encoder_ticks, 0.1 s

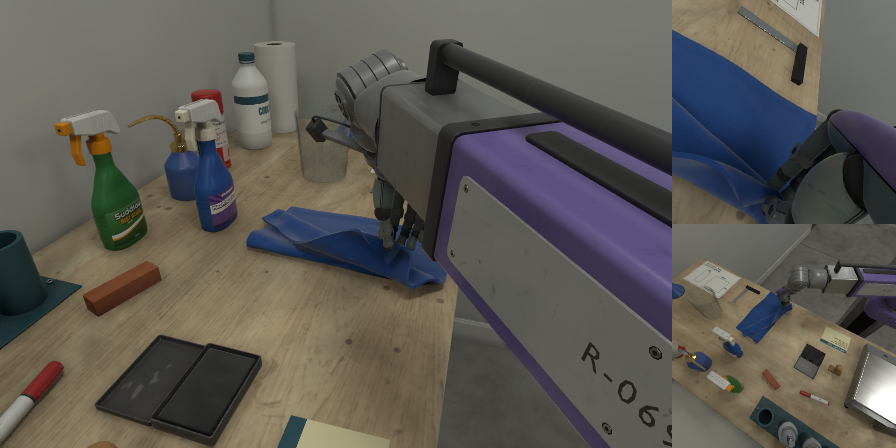R joints 54 94 90 -23 -83 55, 366 -523 73, 1 22 -98, -33 -92 -21, 0, tips 15 35 122, 21 51 120, 4 49 123, -13 48 119, -28 50 106. Torso joints 650. Camera 278 4 405, 27 -82 -50, -95 -31 -1
2659,3121,90,1790,1106,2676,0,15,35,122,21,51,120,4,49,123,-13,48,119,-28,50,106,650

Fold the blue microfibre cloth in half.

2707,3130,121,1840,1056,2722,0,17,52,115,20,44,117,5,44,121,-13,49,119,-28,50,106,650
